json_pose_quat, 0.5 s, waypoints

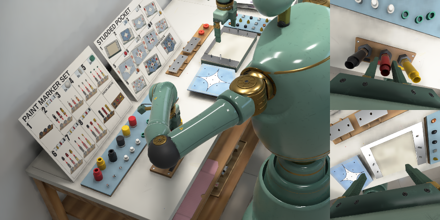R 466 -242 144, 0 0 -100, 0 -100 0, 110. L 365 312 79, 0 0 -100, 17 -98 0, 37. Base. Camera -441 1212 1379, 48 -54 -69, -81 -58 -11
{"right": {"position": [0.466, -0.242, 0.144], "rotation": [0.001, 1.000, 0.001, 0.000], "gripper": 0.110}, "left": {"position": [0.365, 0.312, 0.079], "rotation": [0.001, -0.996, -0.087, 0.001], "gripper": 0.037}, "base": [0.000, 0.000, 0.000]}

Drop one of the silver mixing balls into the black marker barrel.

{"right": {"position": [0.466, -0.242, 0.143]}, "left": {"position": [0.367, 0.315, 0.133], "rotation": [0.001, -0.996, -0.088, 0.001]}}
